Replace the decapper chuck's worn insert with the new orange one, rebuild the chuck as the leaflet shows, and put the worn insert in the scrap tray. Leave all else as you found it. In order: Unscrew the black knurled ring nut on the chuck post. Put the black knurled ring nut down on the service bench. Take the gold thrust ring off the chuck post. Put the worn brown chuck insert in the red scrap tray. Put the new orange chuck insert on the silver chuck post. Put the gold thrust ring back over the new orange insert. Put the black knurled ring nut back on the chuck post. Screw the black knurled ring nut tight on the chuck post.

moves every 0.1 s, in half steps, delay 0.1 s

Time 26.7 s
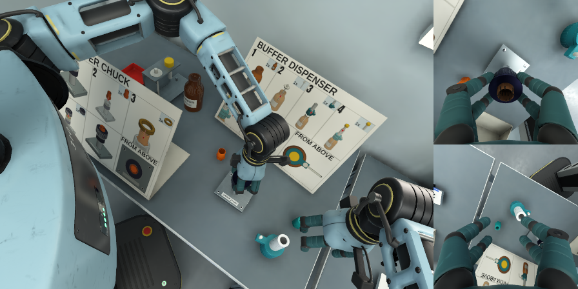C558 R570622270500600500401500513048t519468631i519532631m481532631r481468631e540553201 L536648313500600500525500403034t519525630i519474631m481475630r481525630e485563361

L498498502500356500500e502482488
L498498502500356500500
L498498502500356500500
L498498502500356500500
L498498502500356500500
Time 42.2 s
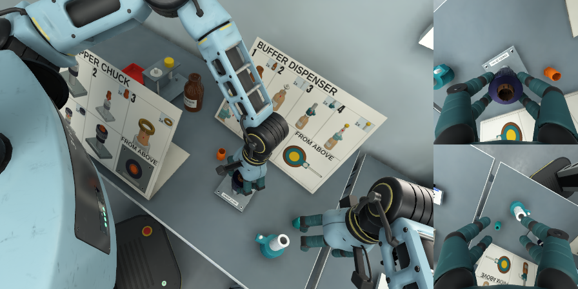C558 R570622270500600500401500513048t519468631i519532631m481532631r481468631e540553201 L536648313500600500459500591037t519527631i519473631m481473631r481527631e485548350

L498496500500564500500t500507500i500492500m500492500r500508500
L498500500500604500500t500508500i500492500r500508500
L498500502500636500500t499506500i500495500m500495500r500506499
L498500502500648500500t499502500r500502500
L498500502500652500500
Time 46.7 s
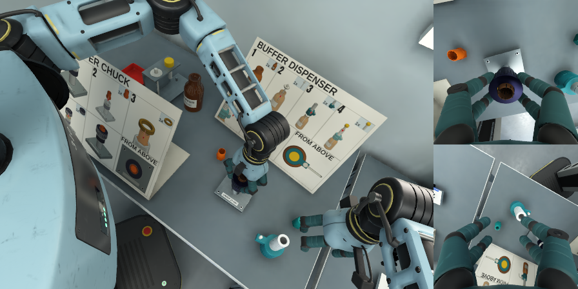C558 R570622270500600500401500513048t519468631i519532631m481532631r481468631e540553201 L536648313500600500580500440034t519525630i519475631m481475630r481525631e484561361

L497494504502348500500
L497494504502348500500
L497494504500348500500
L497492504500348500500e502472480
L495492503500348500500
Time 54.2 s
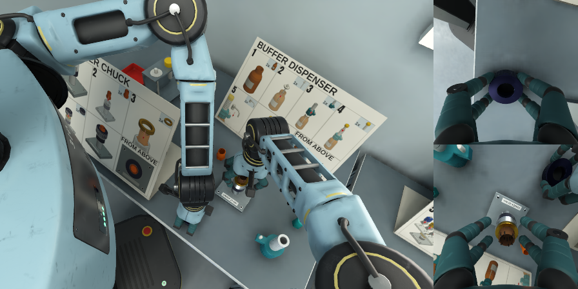C558 R536648312500600500401500513034t519475631i519526631m481526631r481474631e542560243 L504669292500600500538500592035t519525630i519474631m481474630r481526630e491556340

R497500506t500512500i500488500m500488500r500512500 Lt500504500i500496500m500496500r500504500e501518518
Rt500502499i500497499m500497499r500503499 Lt499507500i500492500m500493500r500508500
Rt500506497i500490496m500490496r500510496 L498500500500500500500t499509501i500492500m500492500r500508500
R498500502t500510495i500483492m500482492r500517492 Lt499506501
Rt500512495i500482492m500481492r500518492 L498498498i500497500m500497500r500503500
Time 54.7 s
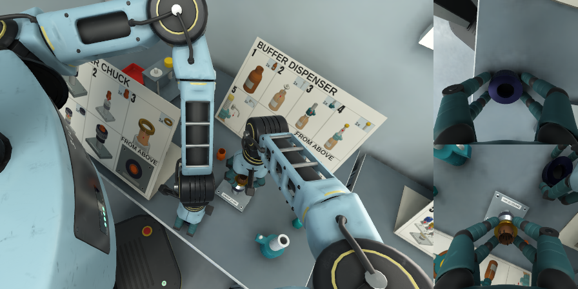C558 R536648313500600500401500513016t519484630i519516630m481517630r481483630e542560244 L504669292500600500537500593053t518535631i519466631m481466631r481534631e491558342

R498492500r500517493
R498474500r500517493e496482499 L498496500500502500500
R500454498i500483493m500483493r500518493 L498486500
R503442493t499511496m500482492 L498464500
R519440477i500482493r500519492 L501436504
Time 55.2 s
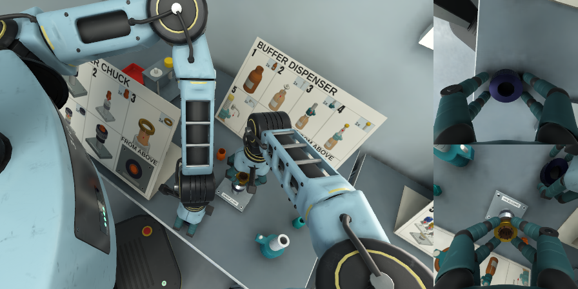C558 R536642313500600500401500513015t519485629i519516629m481516630r481484630e542557243 L504667292500600500538500593054t518535631i519465631m481465631r481535631e490557343

R544444453i500482492m500481492 L507406516
R570450434t500513495i500479490m500478490r500522490 L518390532
R585460421t500514494i500477489m500476489r500523489 L531386553
R592464416 L544394570
R592466414m500477489 L557406582
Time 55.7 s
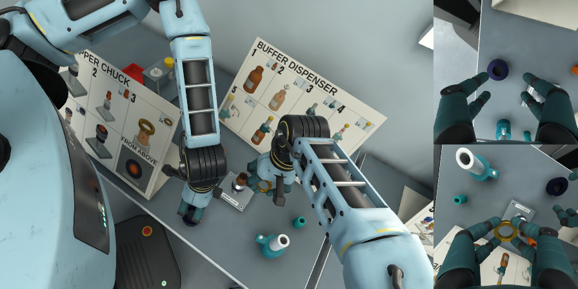C558 R550632300500600501401500513014t520485629i519515629m481515630r481484630e544553228 L509646300500600500538500593054t518535631i519465631m481465631r481535631e482546355

R594466414 L576422580500502500500
R594466412 L597442566
R592468412 L616464543
R588470415 L627492518
R575474427 L614518502
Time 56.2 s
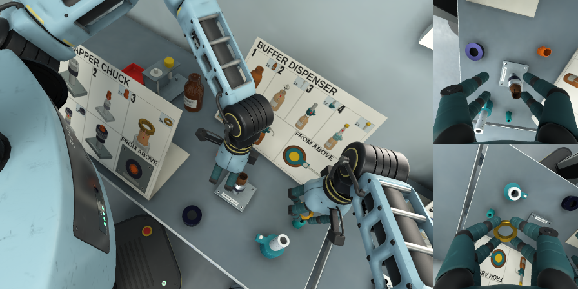C558 R570626283500600501401500513014t520485629i519515629m481515630r481484630e544554213 L529635312499600499538501592054t518535631i519465631m481465631r481535631e480548361

R557480446 L582542495
R537486464 L546552495
R518492483 L516554499
L502544500
hold
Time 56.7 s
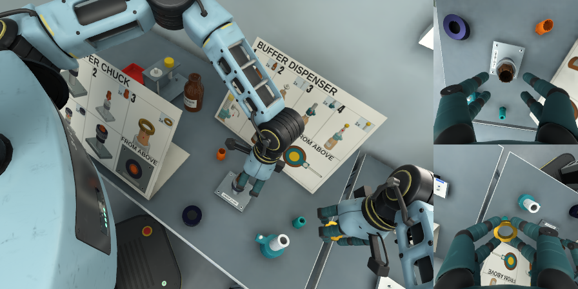C558 R578623275500600500401500513014t520485629i519515629m481515630r481484630e543555208 L540644311499600500538501592054t518535631i519465631m481465631r481535631e486557355

L498512500
hold
hold
Rt498513495i501477489m501478489r501523489
Ri501477489m501478489r501523488
hold
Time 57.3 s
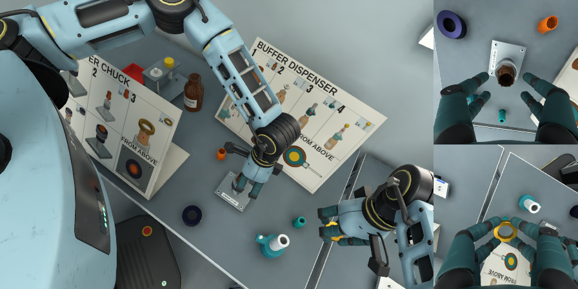C558 R579623275500600500401500513014t520485629i519515629m481515630r481484630e543555209 L540646311500600500538500592054t518535631i519465631m481465631r481535631e487557355

Ri501478489m501478489r501523488 L495498503
R496498501i501478489m501478489r501523488
Ri501478489m501478489r501523488
Ri501478489m501478489r501523488 L498498502
Ri501478489m501478489r501523489
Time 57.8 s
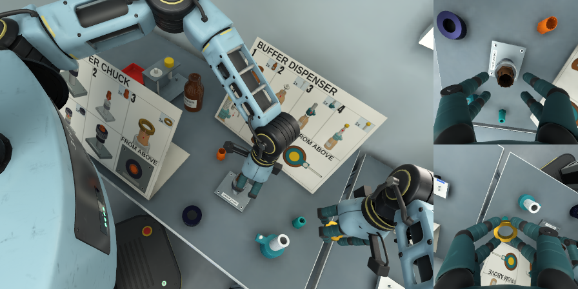C558 R578623275500600500401500513014t519485629i519515629m481515630r481484629e543555209 L540646312500600500538500592054t518535631i519465631m481465631r481535631e486557355

R498498502i501478489m501478489r501523489
Ri501478489m501478489r501523489
Ri501478489m501478489r501523488 Lt500495500i500505500m500505500r500495500
Ri501478489m501478489r501523488 Lt500488500i500512500m500512500r500488500
Ri501478489m501478489r501523489 L498498500t500488500
Ri501478489m501478489r501523489 L498498498t500488500i500512500m500511500r500488500
Ri501478489m501478489r501523489 Lt500488500i500512500m500511500r500489500
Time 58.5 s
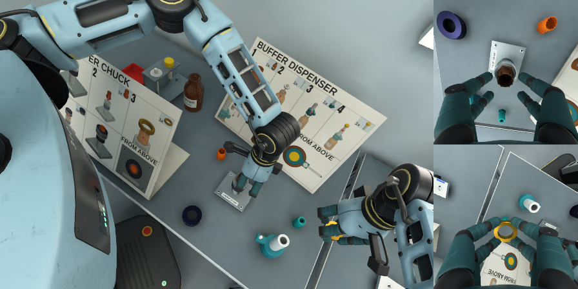C558 R578623276500600500401500513014t519485629i519515629m481515630r481484630e543555209 L540646311500600500538500592034t518524631i519475631m481475631r481525631e486557355

Ri501478489m501478489r501523489 L498498498t500498500i500502500m500502500r500498500
Ri502478489m502478489r502523489 Lt500493498i500511497m500511497r500489497
Ri502478489m502478489r502523489 Lt500487494i500520491m500519492r500481492
Ri502478489m502478489r502523489 Lt500481491i500528486m500527487r500473487
Ri502478489m502478489r502523489 Li500526487m500520490r500480490
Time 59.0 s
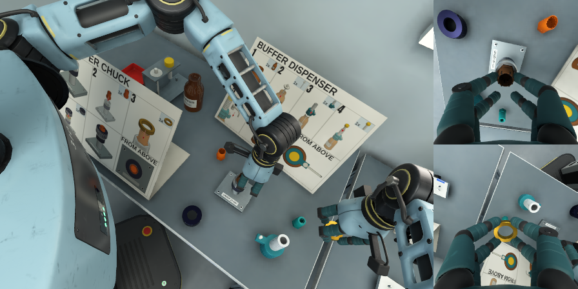C558 R578623276500600500401500513014t519485629i519515629m481515630r481484630e543555209 L541646311500600500538500592019t518517630i519482630m481491627r481509627e487557355

Ri502478489m502478489r502523489 L496496501t501481492i500528487m500514493r500486493
Ri502478489m502478489r502523489 L496484501t501482493
Ri502478489m502478489r502523489 L496466501
Ri502478489m502478489r502523489 L497442504
Ri502478489m502478489r502523489 L498424510
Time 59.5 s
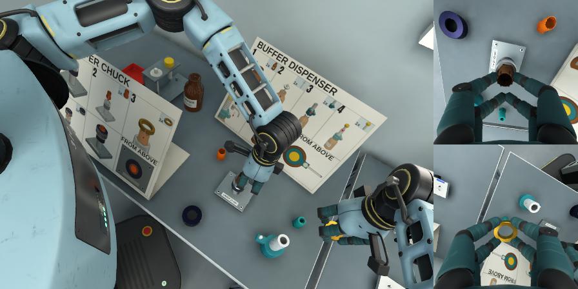C558 R579623276500600500401500513014t519485629i519515629m481515630r481484630e543555209 L540643311500600500538500592018t519516630i519482630m481494626r481505626e486555355

Ri502478489m502478489r502523489 L498414530
Ri502478489m502478488r502523488 L498412553
Ri502478489m502478488r502523488 L497428571
Ri502478489m502478489r502523489 L497448577
Ri502478489m502478489r502523488 L497468569
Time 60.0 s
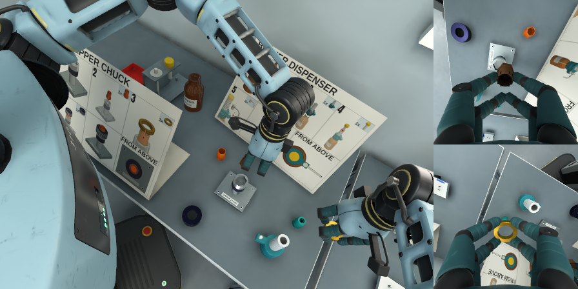C558 R578623275500600500401500513014t519485629i519515629m481515629r481484629e543555209 L540626320500600500538500592018t519516630i519482630m481494626r481505626e479548362

Ri502478489m502478489r502523488 L496480554
Ri502478489m502478489r502523488 L498488532
Ri502478489m502478489r502523488
Ri502478489m502478489r502523488
Ri502478489m502478489r502523488 Li501529486
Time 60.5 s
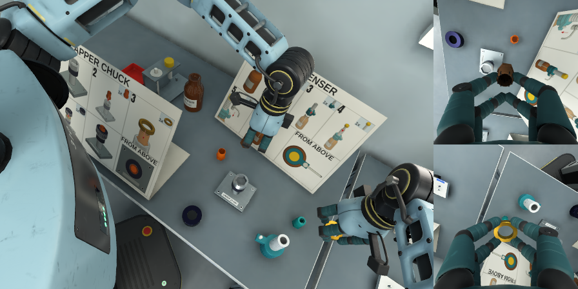C558 R578623276500600500401500513014t519485629i519515629m481515629r481484629e543555209 L540623328500600500538500592018t519516630i519482630m481494626r481505626e476548366

Ri502478489m502478489r502523488
Ri502478489m502478489r502523488
Ri502478489m502478489r502523488 B499503502
Ri502478489m502478489r502523488 Lt499483493i501529486 B495512510
Ri502478489m502478489r502523488 Li501529486 B489525522
Ri502478489m502478489r502523488 Li501529486 B482538534
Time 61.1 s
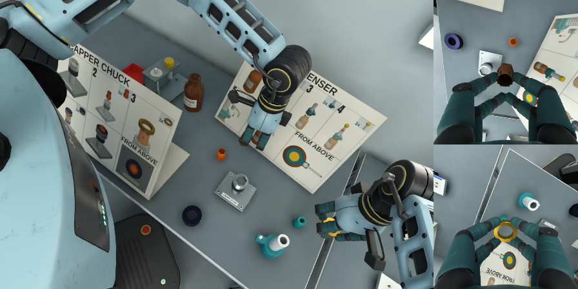C558 R576624282500600501401500510014t519485629i519515629m481515629r481484629e541555215 L536623333499600500536500593018t518516630i519482630m481494626r481505626e469548370

Ri502478489m502478489r502523488 Li501529486 B477548542
Ri502478489m502478489r502523488 Li501529486 B474554547
Ri502478489m502478489r502523488 Li501529486 B474556549
R501500494i502478489m502478489r502523488 Li501529486 B475553547
Ri502478489m502478489r502523488 Li501529486 B478546541
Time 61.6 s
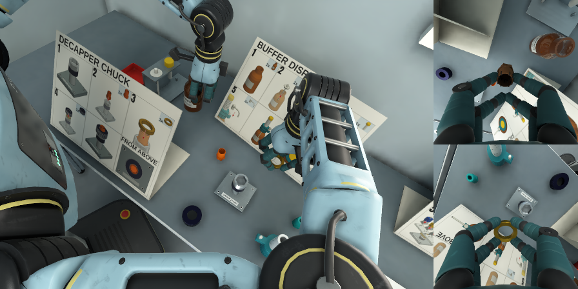C558 R546623323500600500400500494014t519485629i519515629m481515629r481484629e524555250 L498623367500600500520500598018t518516630i519482630m481494626r481505626e429548391

Ri502478489m502478489r502523488 Li501529486 B483535532
Ri502478489m502478489r502523488 Li501529486 B490522520
Ri502478489m502478489r502523488 Li501529486
Ri502478489m502478489r502523488 L507500493i501529486
Ri502478489m502478489r502523488 Li501529486
